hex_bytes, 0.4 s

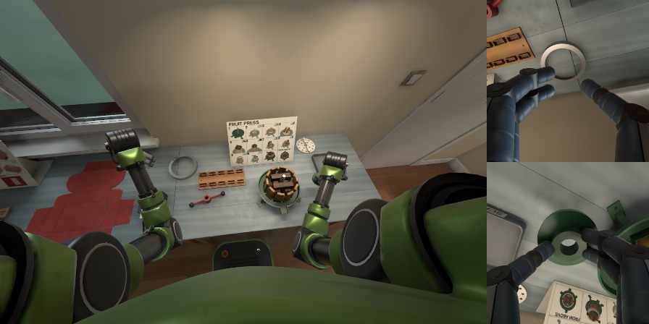R 419 791 377, -4 100 -3, -79 -4 -61, 29, tips 0 -24 144, 12 23 147, -12 23 147. L -445 634 383, 4 98 17, -97 0 25, 29, tips 0 24 145, 12 -23 147, -12 -23 146. Base. Head -6 59. Camera 950, 0 86 51, 100 0 0

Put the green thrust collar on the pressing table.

85873BC0B8087F8830E1A8008008008008008008008008007FD7FC7FF800800800C59800800800800800800800800800800800800800800
